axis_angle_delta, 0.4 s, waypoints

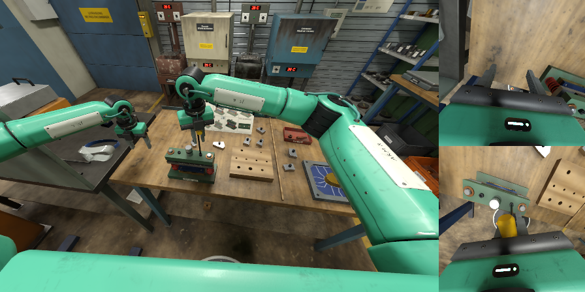R 533 104 231, 0 0 -100, 38 -93 0, 19. L 593 397 115, 0 0 -100, 8 -100 0, 68. Base. Head 3 46. Camera 136 7 608, 69 3 -72, 5 -100 0

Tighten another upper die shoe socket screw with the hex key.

right position: 0.1 0.0 -0.1; rotation: 0.00 0.00 -1.00 51.2; gripper: 1.1
left position: 0.0 0.0 0.0
base: 0.0 0.0 0.0
head: 0.1 0.0
